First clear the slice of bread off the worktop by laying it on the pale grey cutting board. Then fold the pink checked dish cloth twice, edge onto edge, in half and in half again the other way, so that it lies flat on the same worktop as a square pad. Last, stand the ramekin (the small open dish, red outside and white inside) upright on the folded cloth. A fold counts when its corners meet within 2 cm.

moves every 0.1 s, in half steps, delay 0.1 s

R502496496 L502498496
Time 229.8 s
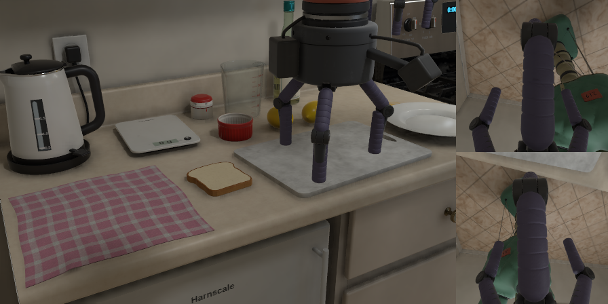C524 R573535462501600500531500595102e644436428 L524553368500600500530500595102e571444311

R502500498 L502502496
R502512498e496518502 L502514498e498518502
R502530498e496534502 L502530498e496536502
R502548496e496550504 L502546498e496550502
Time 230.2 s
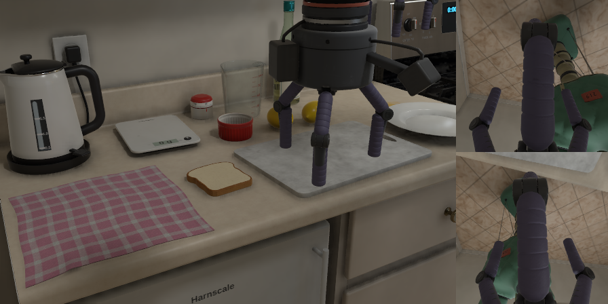C524 R573537462501600500531500595102e644436428 L524555368500600500530500595102e571445311

R500558496e494556503 L500558496e494558503
R500558496e494556503 L500558496e494558503
R500552498e494554503 L500554496e496556504
R502546496e496550502 L502548498e498552502
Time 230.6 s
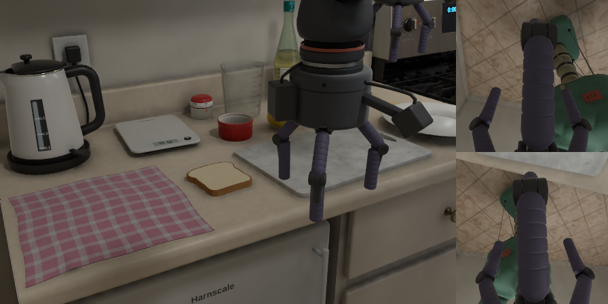C524 R573549462501600500531500595102e643448429 L524567368500600500530500595102e570457311

R502542498e496548502 L502544498e498550502
R502540496e498546502 L502540498e498548502
R502544498e496550502 L502542496e498550500
R500540496e498550500 L502540496e500548500
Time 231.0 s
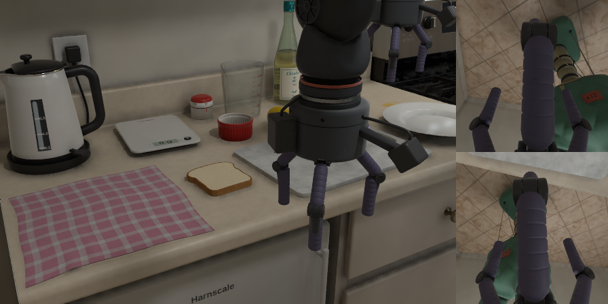C524 R573557462501600500531500595102e643456429 L524575368500600500530500595102e570465311

R500528498e500544498 L500530498e502542498
L500512498
R502502496
hold
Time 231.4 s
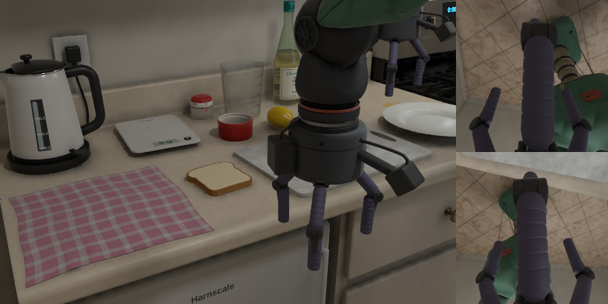C524 R573561462501600500531500595102e644462428 L524579368500600500530500595102e571470311

hold
hold
hold
R460514502500486500500
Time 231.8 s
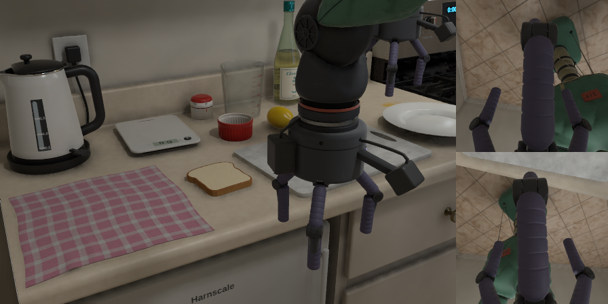C524 R573561462501600500531500595102e644462428 L524579368500600500530500595102e571470311

R417530505500472500500
R383540508500464500500
R377538507502462500500
R379534507502460502500
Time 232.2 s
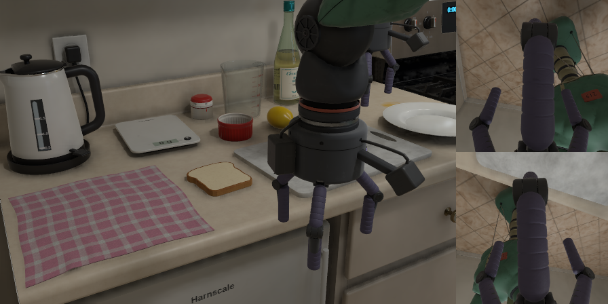C524 R558567464501600500515500599102e633466432 L524579368500600500530500595102e571470311

R381532505502460502500
R379532505500460502500
R377532503500460502500
R379532505500460502500
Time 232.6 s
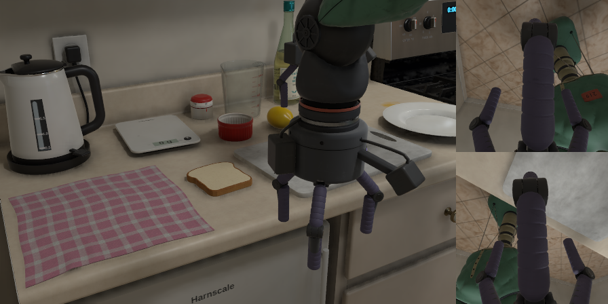C524 R533574466502600500487501599102e608479437 L524579368500600500530500595102e571470311

R383532506502460502500
R387538504502462502500
R391546502502464502500
R401558502502468502500
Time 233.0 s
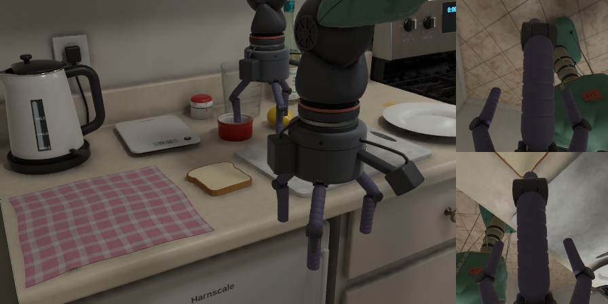C524 R512582467502600500464501593102e590495437 L524579368500600500530500595102e571470311

R411568503502472502500
R423574504502476502500
R431574507500480502500
R455552505500486502500
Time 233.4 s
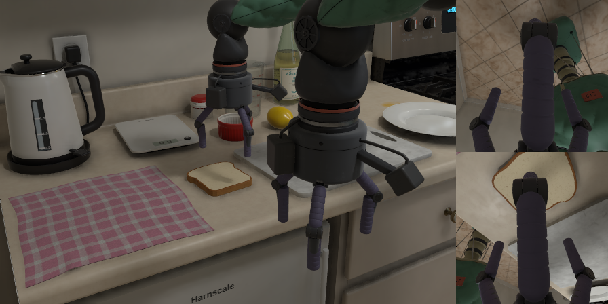C524 R497595468502600500449501586102e576516435 L524579368500600500530500595102e571470311

R480526502
R496502500
hold
R502496496502500502500
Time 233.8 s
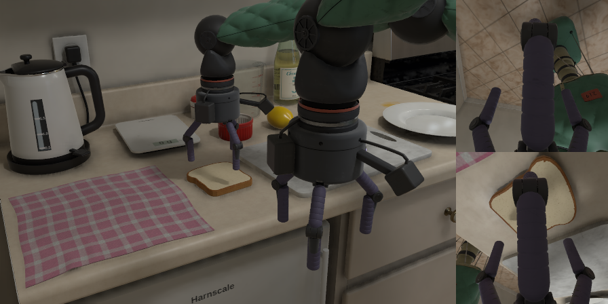C524 R494599469501600500447500585102e573523434 L524579368500600500530500595102e571470310

hold
hold
R504496498
R504498498
R504518498
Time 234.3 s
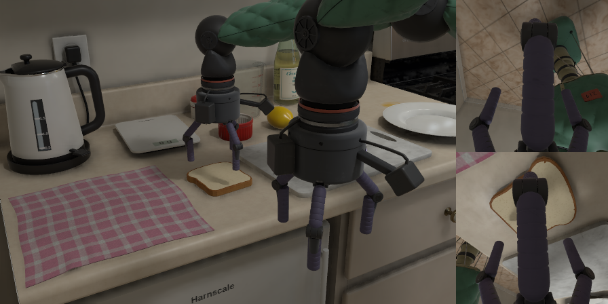C524 R494599469500600501447500585102e574522434 L524579368500600500530500595102e571470311

R502540496500502500500
R502552496
R502546496
R502536496
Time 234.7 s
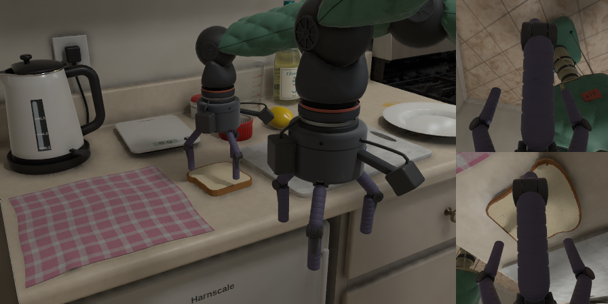C524 R493606469501600500447500585102e573526435 L524579368500600500530500595102e571470311

R505532494
R505520494
R505512494
hold
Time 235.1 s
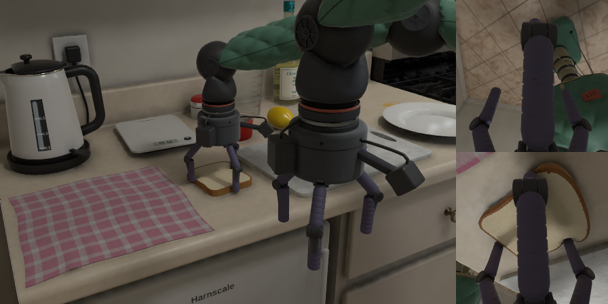C524 R493610468500600501447499585102e572528435 L524579368500600500530500595102e571470311

R505506494498500498493
hold
R505504494
R504504496498500500500
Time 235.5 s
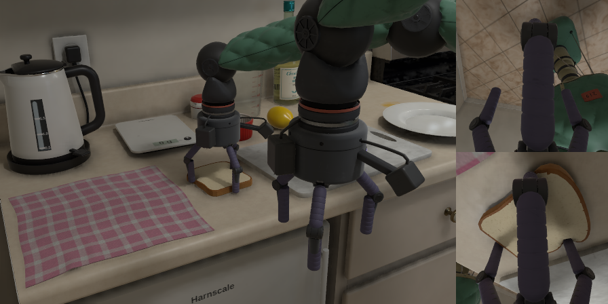C524 R493610468500600501448499585102e572528435 L524579368500600500530500595102e571470311

hold
hold
R507508495498500498492
R505506494
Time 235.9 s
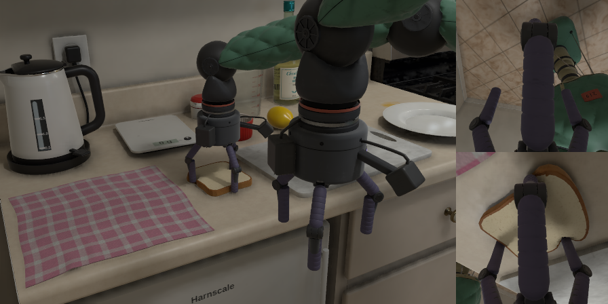C524 R493610469500600502448498585095e572527435 L524579368500600500530500595102e571470311

R505508492498500498490
R507506493
R509508491496500498490
R509506491
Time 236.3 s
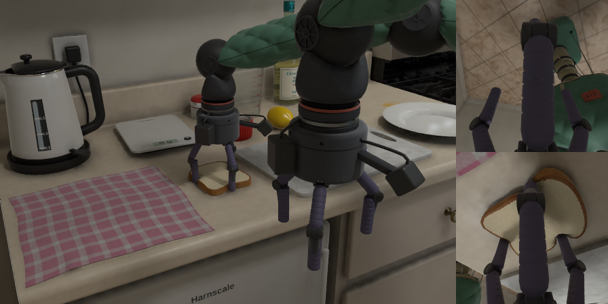C524 R493609469499600502448498585081e573527435 L524579368500600500530500595102e571470311

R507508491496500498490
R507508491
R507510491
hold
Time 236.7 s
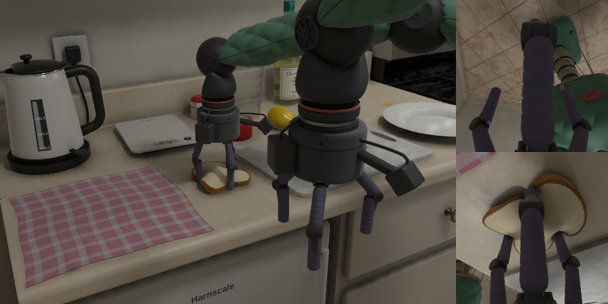C524 R493608469500600502448498585068e573526435 L524579368500600500530500595102e571470311

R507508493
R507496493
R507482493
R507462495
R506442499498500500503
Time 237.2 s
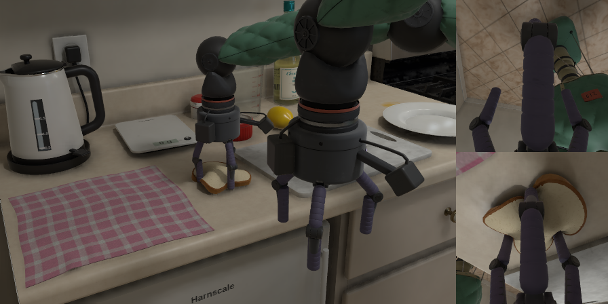C524 R493607468500600501448499585069e573525435 L524579368500600500530500595102e571470311

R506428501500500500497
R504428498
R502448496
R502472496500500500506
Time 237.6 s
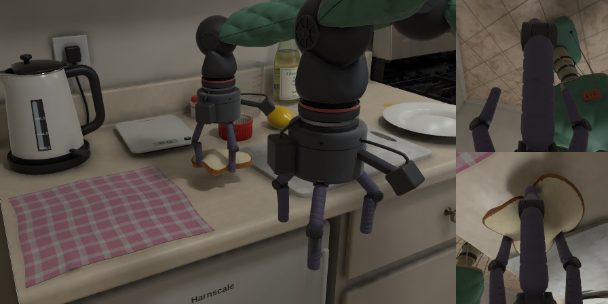C524 R494597469500600501448500585072e574521434 L524579368500600500530500595102e571470310

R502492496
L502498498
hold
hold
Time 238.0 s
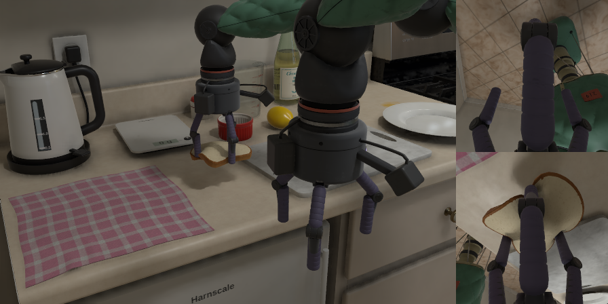C524 R494594468501600501448500585071e574520434 L524579368500600500530500595102e571470311

hold
hold
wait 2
R506494497
R509492495
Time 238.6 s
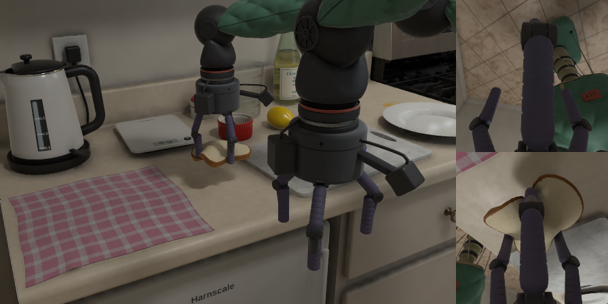C524 R494594468501600501448500585068e574520434 L524579368500600500530500595102e571470311

hold
hold
hold
hold
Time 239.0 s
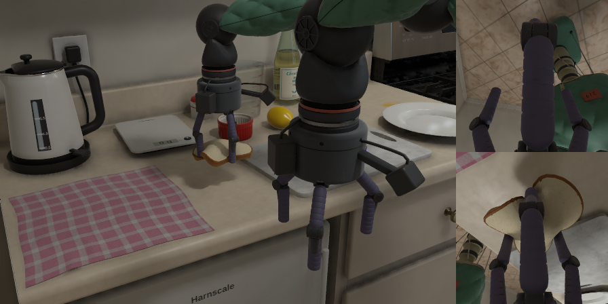C524 R494594468501600501448500585068e574518434 L524579368500600500530500595102e571470311

R539494510
R576490522
R607490532
R618496529
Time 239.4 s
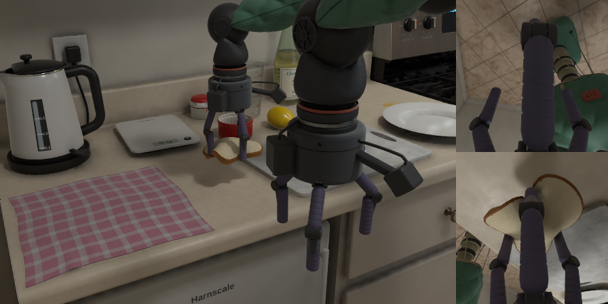C524 R504593472500600501448499585068e583507439 L524579368500600500530500595102e571470311

R620500529
R619498533
R621496537
R623494537
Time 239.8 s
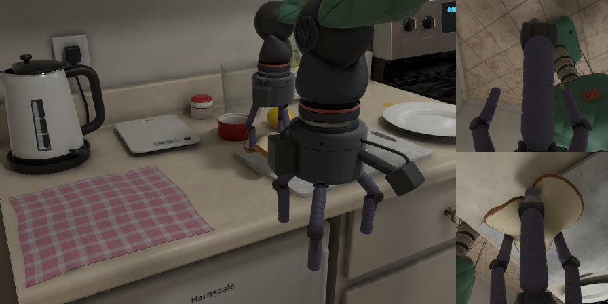C524 R523594477500600501448499585068e595497443 L524579368500600500530500595102e571470311

R605508531
R580530525
R547552515
R521560506500500498534
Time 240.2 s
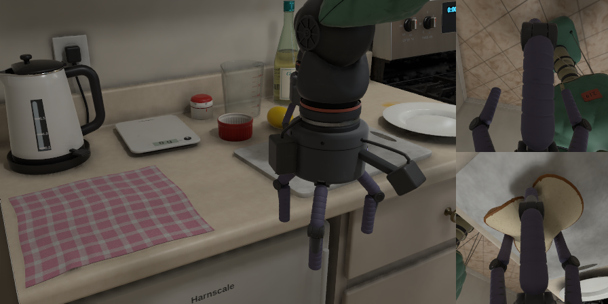C524 R541597483500600501448499585068e607490447 L524579368500600500530500595102e571470311

R506546501
hold
R502504498
hold
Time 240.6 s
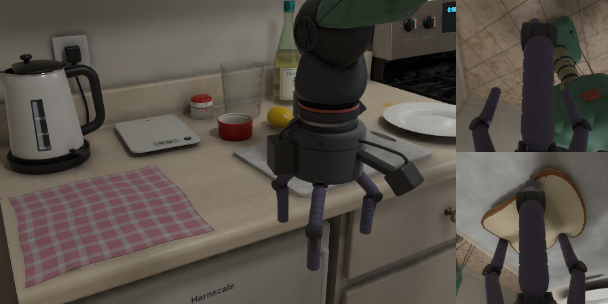C524 R542605484501600501448500585102e606493449 L524579368500600500530500595102e571470311

hold
hold
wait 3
R500494496
hold
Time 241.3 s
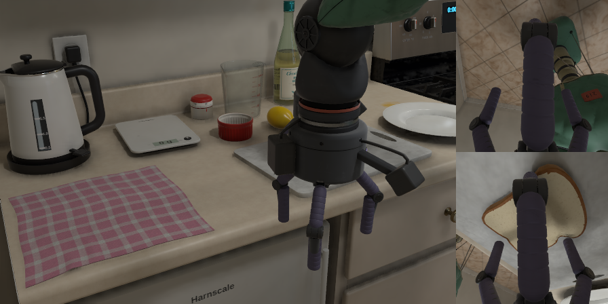C524 R542605484501600501448500585102e606494449 L524579368500600500530500595102e571470311

hold
R500496498
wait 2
R500464498 L486500515502498502500
R492432495500500502496 L470502535504496504492
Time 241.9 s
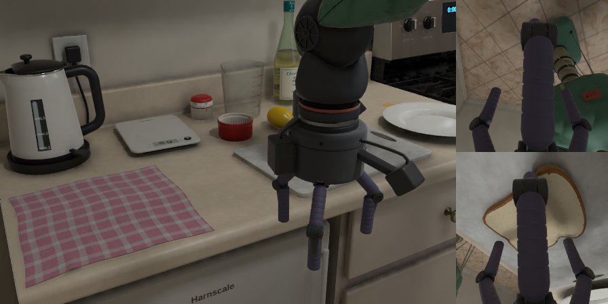C524 R542604483501600501448500585102e606493449 L524579368500600500530500595102e570471311

R461420492501504508500 L451506559505494507500
R427434482502508514491 L440508576507494507487
R396454473502512520500 L431506583509492509500
R383468467504514523488 L429504585509492509491
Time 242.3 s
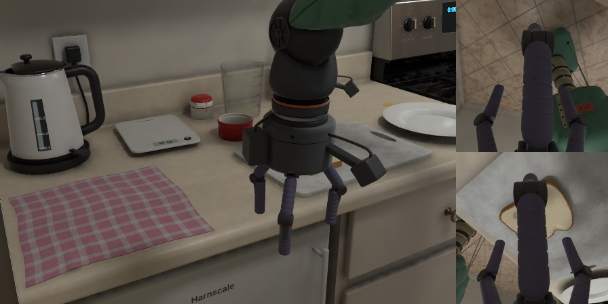C524 R533593482495600502451496587094e607489446 L515581379496600503527498596089e566475317

R379474467503516525500 L427502581509492509500
R377478467503516525495 L427504579509492509495
R375484469503516526500 L427510577509492509500
R371492466503516526495 L429518577507494509496
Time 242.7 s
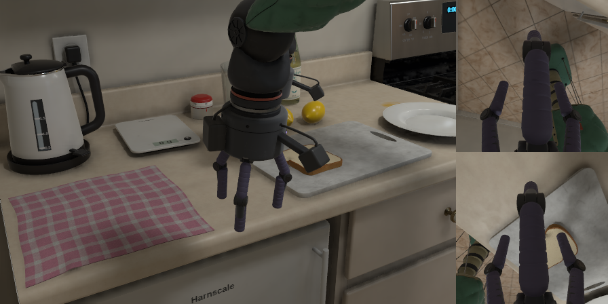C524 R508589476479598505462487591082e596494441 L500582396491599508521494597079e559486331

R371498468503516526500 L434520575507494509500
R370504472503514526494 L440520574507494509496
R374506475505514527500 L440522572509492509500
R376508473505516527495 L440524570509494509496
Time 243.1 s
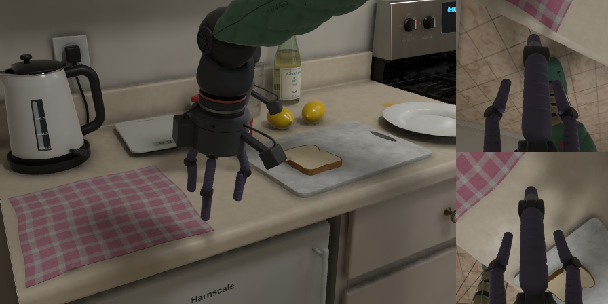C524 R484590471465593509473480594071e585504437 L488587410486598511518491598071e554499342

R376510471505516527500 L441528566507494509500
R381512469503514525500 L445528561507494509500
R418508477502510516500 L464520540
R461502488
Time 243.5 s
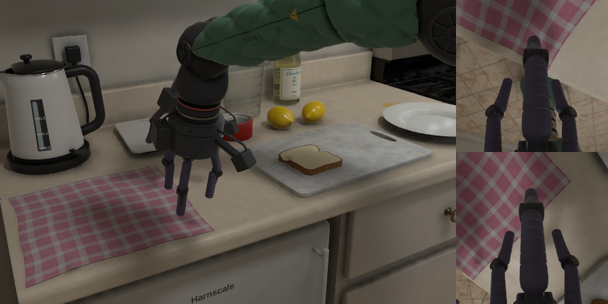C524 R463592466455588514484476596066e573518430 L478592422482597514515488598067e551515352

hold
R504492498502500504500
hold
hold
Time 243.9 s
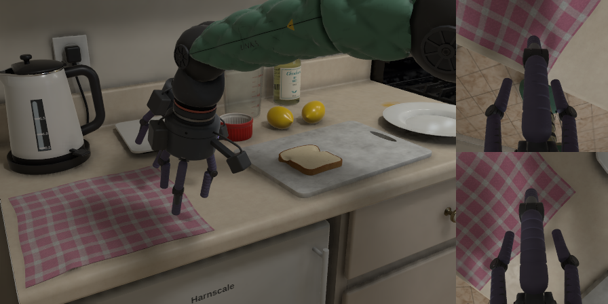C524 R462592466453587515486475596066e573518430 L478592422481597515515488598067e551515352

R502500496
hold
hold
L505494494
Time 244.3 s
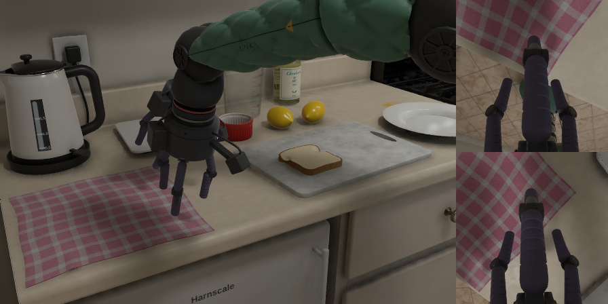C524 R462592466453587515486475596066e573518430 L478592422481597515515488598067e551515352

R504496496 L505492492
hold
hold
hold
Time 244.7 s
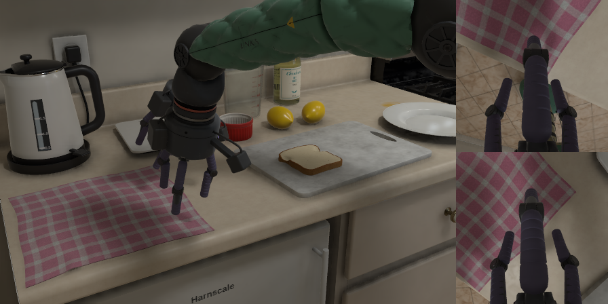C524 R462592466453587515485475596066e573518430 L478591422481597515515488598066e551514352

R481516504505500511500 L487520511505500507500
R459536508508500521500 L471542523509500513500
R453558507508500523500 L465562526511500513500
R461560506506500521500 L470560521509500511500
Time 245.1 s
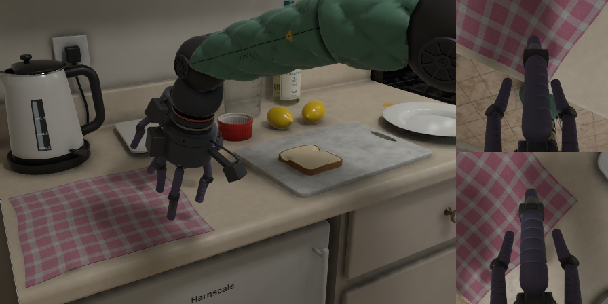C524 R457598468445582518488471595066e571524430 L474598425476595519515485598067e550521353

R479548504 L485550512507500509500
R496536502 L500536504
R512518503 L512520501502500502500
R525510507500500498500 L524510503
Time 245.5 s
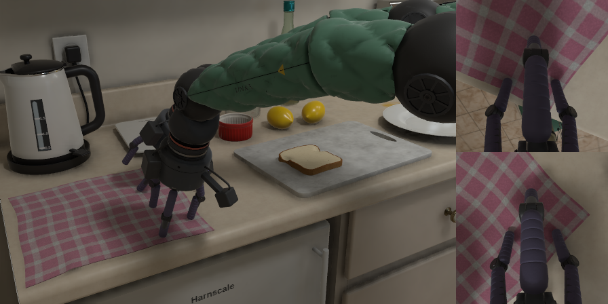C524 R454605469440578519490469594066e570530430 L472605427472594522516482597067e549525354

R541512512499500494500 L541510512498500498500
R554512518497500490500 L556510520
R568510523495500487500 L570510526496500496500
R577508528496500485500 L578512526496500496500
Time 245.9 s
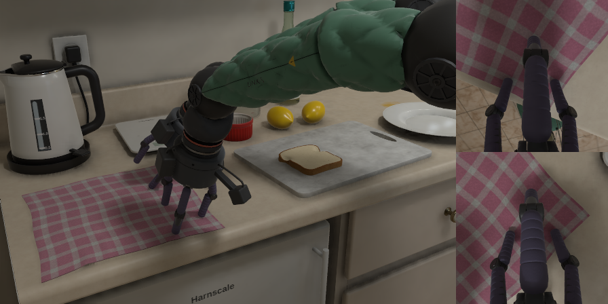C524 R460605472443580519489470595065e573526433 L478605430473594521516483597066e551522355

R583506531496500483500 L584512527497500494500
R585506531496500483500 L588512527
R585504531496500483500 L587512529497500494500
R585504531496500483500 L585512529
